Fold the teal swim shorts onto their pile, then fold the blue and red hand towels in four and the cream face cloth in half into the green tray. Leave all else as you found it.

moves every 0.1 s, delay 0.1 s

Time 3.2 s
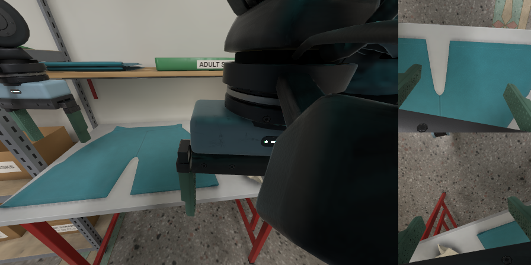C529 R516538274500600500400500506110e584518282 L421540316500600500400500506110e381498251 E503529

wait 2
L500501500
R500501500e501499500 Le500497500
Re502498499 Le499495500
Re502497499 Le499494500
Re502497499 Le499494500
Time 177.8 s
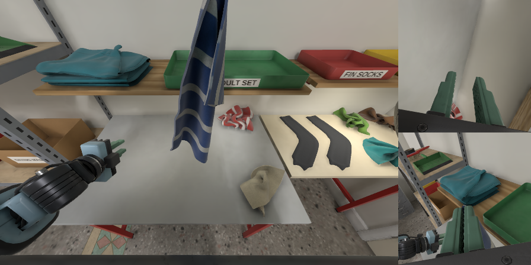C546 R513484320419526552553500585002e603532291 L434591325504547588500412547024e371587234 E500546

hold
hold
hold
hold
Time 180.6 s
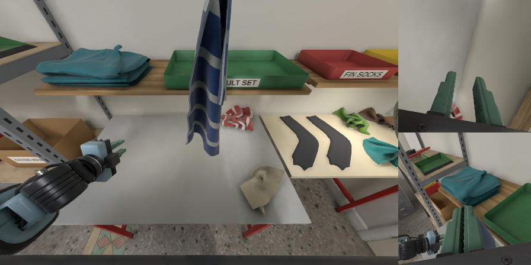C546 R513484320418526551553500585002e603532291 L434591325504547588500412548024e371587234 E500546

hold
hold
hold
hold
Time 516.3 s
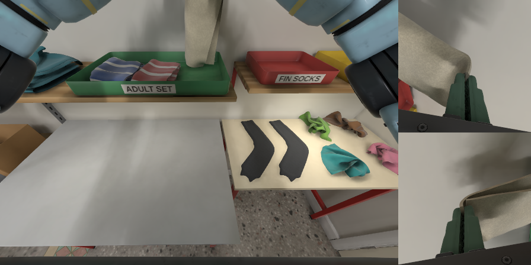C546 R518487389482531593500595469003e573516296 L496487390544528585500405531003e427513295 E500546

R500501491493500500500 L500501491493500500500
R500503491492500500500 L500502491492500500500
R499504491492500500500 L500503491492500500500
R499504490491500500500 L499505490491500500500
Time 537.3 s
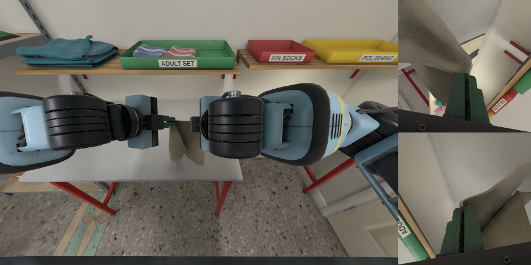C546 R505562324482563575500577436003e587545297 L483562324544558569500424564003e383546279 E500546

hold
hold
hold
R503507502499500500500 L503507502499500500500
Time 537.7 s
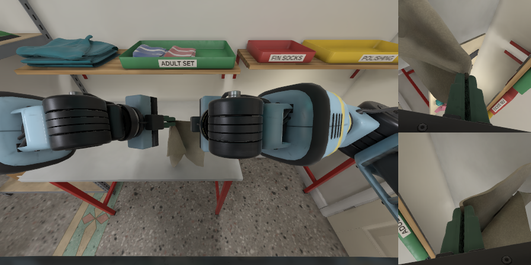C546 R505562324482563575500577436003e587545297 L483562324544558569500424564003e383546279 E500546

R506514504497500500500 L505514504497500500500
R508517505496500500500 L507517505497500500500
R508517506496500500500 L508516506497500500500
R509516508496500500500 L509516508496500500500
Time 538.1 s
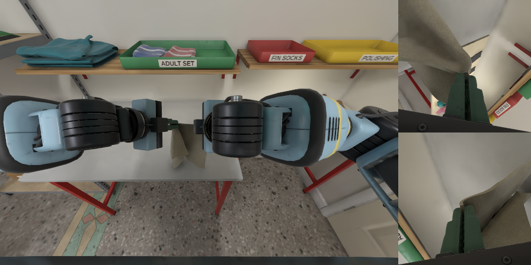C546 R507567326483566573500574433003e590548296 L485567325544560567500425567003e385548280 E500546

R511514510496500500500 L510515510496500500500
R513514513496500500500 L512514513496500500500
R513514515496500500500 L514514515496500500500
R513514517496500500500 L513514516495500500500
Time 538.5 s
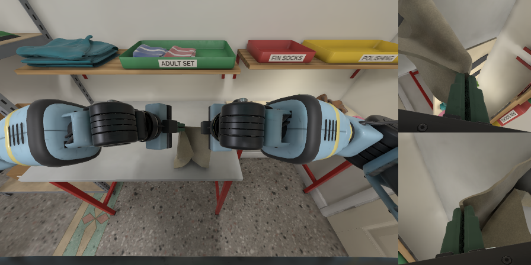C546 R512574330483570570500571429003e596552294 L489574330544563564500429571003e390552283 E500546

R511515517495500500500 L510515517495500500500
R509516518495500500500 L508516518496500500500
R508518519495500500500e506503497 L507518518496500500500
R507519519495500500500 L506519519495499500500e511503506
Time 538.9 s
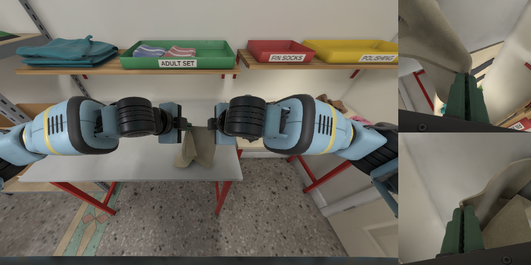C546 R516580338483574565500566425003e600555292 L494580338544568559500434575003e396554287 E500546

R506519519496500500500 L506519520495500500500
R505521519496500500500 L505519520496500500500
R504521520495500500500 L504521520496500500500
R503521520495500500500 L503521520495500500500
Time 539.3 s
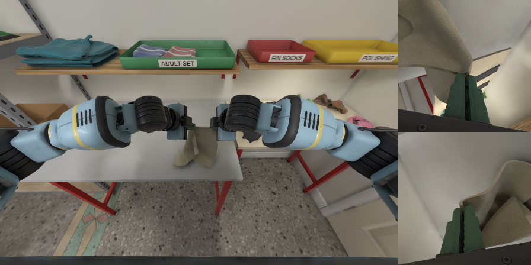C546 R519589346483578560500561421003e601557291 L497589346544571554500439580003e401556289 E500546

R502521520495500500500 L502521520495500500500
R501521520496500500500 L501521520496500500500
R500520520497500500500 L500521520496500500500
R500521519497500500500 L499521519496500500500
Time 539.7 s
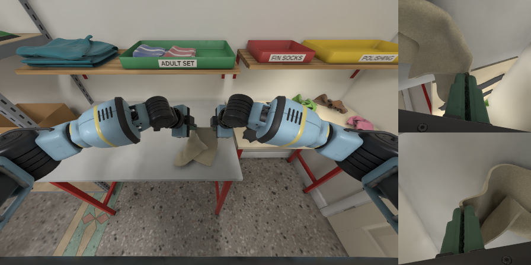C546 R520598355483582554500555416003e598560292 L498598355544575549500445583003e406560291 E500546

R500521519496500500500 L499521519497499500500
R500520518496500500500 L500520519497500500500
R500520518497500500500 L500520518497500500500
R500519518497500500500 L500520518497500500500
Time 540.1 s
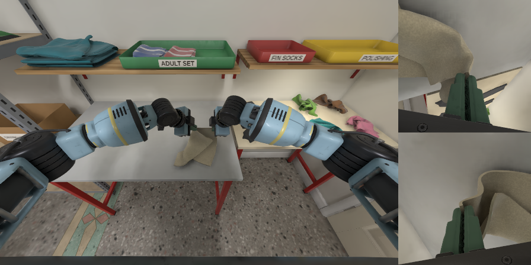C546 R520607364483585550500550414003e592563293 L498607364544577545500449586003e412563293 E500546

R500519517497500500500 L500520517497500500500
R500518516498500500500 L499518517498500500500
R500518515498500500500 L499518516498499501500
R499517515 L499517514
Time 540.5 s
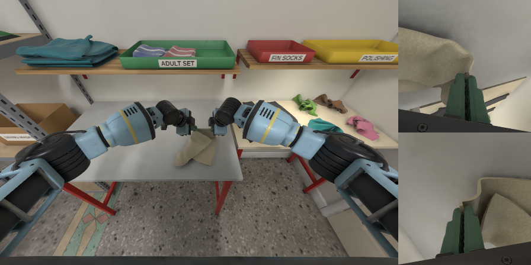C546 R520616372483587546500547412003e586566294 L498616372544579542500453588003e419566294 E500546

R499516514499500500500 L498516514499500500500
R498515513499500500500 L497515514499500500500
R498514513499500500500 L498515513498500500500
R498514512499500500500 L498515511
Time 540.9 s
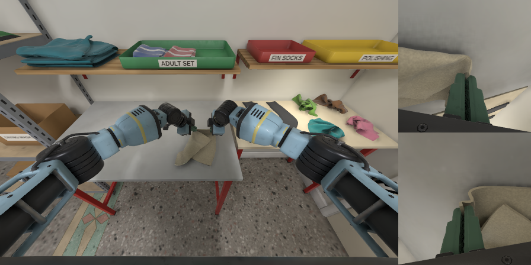C546 R520623378483588544500545411003e578568295 L497623378544580541500455589003e426568295 E500546

R499512510 L498513510
R499507506499500500500 L499508506
R500503502
hold
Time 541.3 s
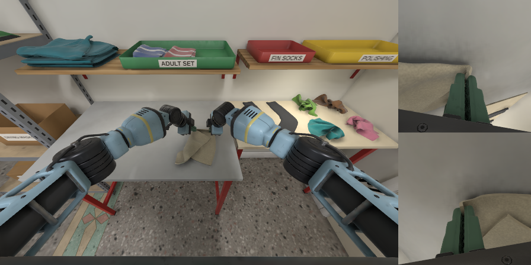C546 R519628382482588543500544410003e571569296 L497627382544580540500455589003e433570295 E500546

hold
hold
L499504499499500501514
L499503500499500501517
hold
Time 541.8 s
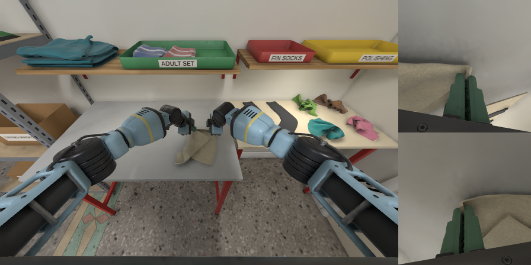C546 R519628382482588543500544410003e571569296 L497627382544580540500455589003e433570295 E500546

L500500500499500500500
hold
hold
L496491497e488493501
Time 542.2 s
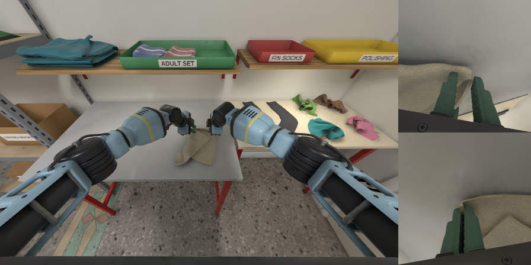C546 R519628382482588543500544410003e571569296 L496627382544581539500456590020e434570295 E500546

L491481495
L489478494500501500505
L490481492500502501504
L490484491501506502500
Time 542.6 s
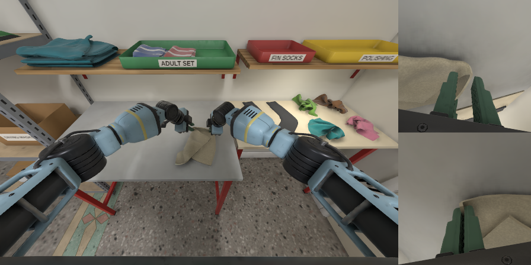C546 R519628382482588543500544410003e571569296 L493621380544581539501456590024e427566296 E500546

L491488489501510504500
L491489487500513505500
L492489485500514506503
L492490483501514506500
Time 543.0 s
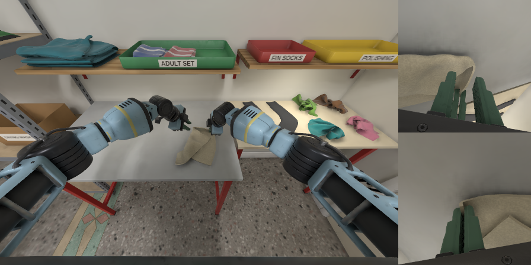C546 R519628382482588543500544410003e571569296 L489615376544583534515456588024e419564295 E500546

L492492481501514506500
L492493480501514506500
L492494479501514506503
L492495479501515506500e487492497
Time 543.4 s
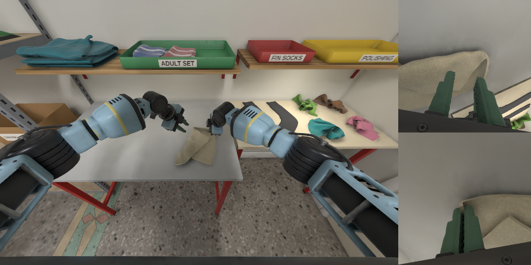C546 R519628382482588543500544410003e571569296 L486611368543586527537456582027e413561294 E500546

L492497479501516506500e488492497
L493499480501515506500
L493501480500515507503
L493500480500515507500
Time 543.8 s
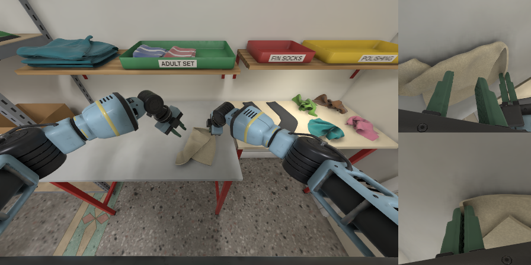C546 R519628382482588543500544410003e571569296 L482610359540590519558459570030e407559292 E500546

L492500480501515506500
L493500481501515506500
L494501481501514506503
L494501481501513506500
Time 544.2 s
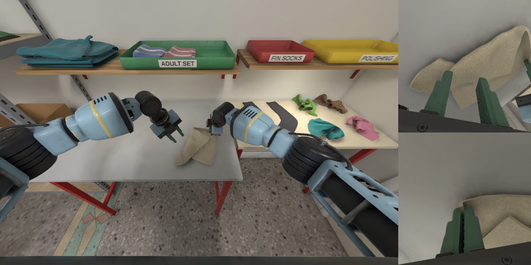C546 R519628382482588543500544410003e571569296 L479610350534593512577465554033e404557291 E500546

L494502482501513506500
L494502483500513505500
L495502484500512505503
L496502484501511505500e495494499
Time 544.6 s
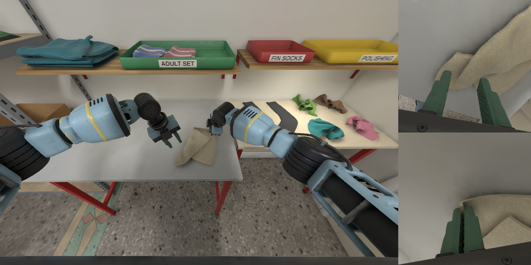C546 R519628382482588543500544410003e571569296 L476611342528596507588471537036e401556290 E500546

L496503485501511504500
L496503486500510504500
L496503488500509504500
L498502493
